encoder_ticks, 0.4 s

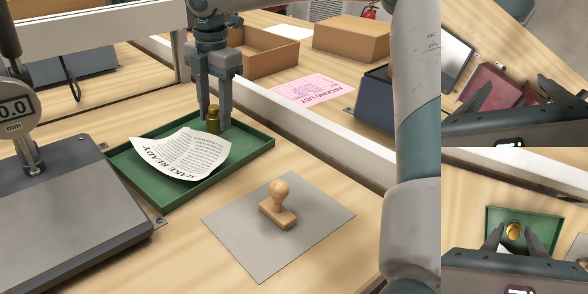R joints 16 120 -34 88 -60 78 109, 348 -756 36, 0 1 -100, -79 61 0, 57. L joints 124 -18 -117 16 135 -111 35, 678 -79 245, 0 0 -100, 0 100 0, 128. Torso joints 519. Camera 213 -121 409, 16 -81 -57, -98 -17 -3
2235,3416,1658,3046,1369,2931,3283,57,3455,1842,712,2228,3585,783,2442,128,519

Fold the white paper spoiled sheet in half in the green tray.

2233,3414,1657,3048,1368,2927,3285,57,3455,1842,712,2228,3585,784,2442,128,519
